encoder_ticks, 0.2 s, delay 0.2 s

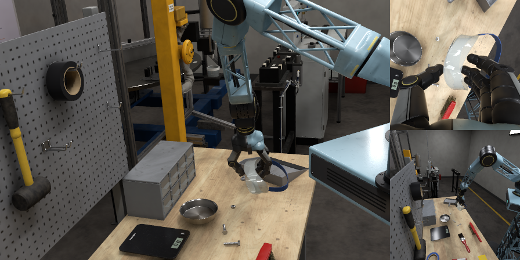R joints -38 60 -33 109 58 18 80, 698 72 1114, 16 -18 -97, -42 -90 9, 36, tips 0 -37 176, 30 35 178, 0 23 178, -30 35 178. Torso joints 906. Camera -595 848 1883, 85 -37 -37, -43 -90 -8
1618,2730,1673,3292,2703,2252,2961,36,0,-37,176,30,35,178,0,23,178,-30,35,178,906

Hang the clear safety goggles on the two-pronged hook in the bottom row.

1557,2695,1702,3354,2663,2098,2873,21,0,-24,173,30,28,177,0,14,176,-30,28,177,906
